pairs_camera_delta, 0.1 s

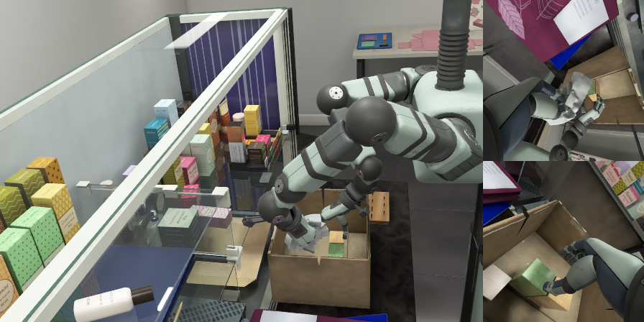R 274 225 1473, 9 92 39, -97 -2 25, 60, tips 13 3 104, 18 76 105, 3 76 105, -11 76 102. L 149 165 1231, 20 -12 97, -56 -83 1, 0, tips 8 -39 103, 18 -40 105, 3 -45 108, -10 -38 102. Base. Camera 1093, -11 -88 -46

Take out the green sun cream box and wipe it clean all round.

R: position x=+11 y=+17 z=+6 rotation rx=+0.1 ry=+0.0 rz=+0.2 grip=+1 thumb thumb_x=+1 thumb_y=+0 thumb_z=+0 index index_x=+0 index_y=-1 index_z=+0 middle middle_x=+0 middle_y=+0 middle_z=+0 ring ring_x=+0 ring_y=+0 ring_z=+0 | L: position x=+0 y=-1 z=+0 rotation rx=+0.0 ry=+0.1 rz=+0.0 thumb thumb_x=+8 thumb_y=-26 thumb_z=-14 index index_x=-3 index_y=+16 index_z=-8 middle middle_x=+2 middle_y=+16 middle_z=-9 ring ring_x=+0 ring_y=+0 ring_z=+0 | base forward=+0 left=+0 turn_left=+0.0
